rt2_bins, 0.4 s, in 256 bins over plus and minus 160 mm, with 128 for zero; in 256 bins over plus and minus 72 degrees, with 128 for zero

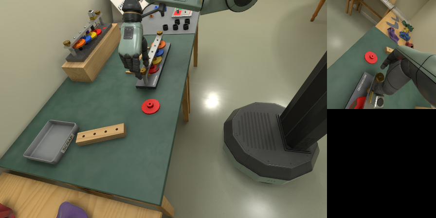R 691 190 917, 0 -4 -100, 8 100 -4, 35, tips 19 18 149, 19 91 150, 8 52 90, -13 48 79. Base. Camera 450 665 1310, 24 -58 -78, -97 -20 -15

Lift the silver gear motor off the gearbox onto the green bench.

0 129 126 128 128 127 100 176 128 128 128 128 128 128 128 128 128 128 128 128 128 128 128
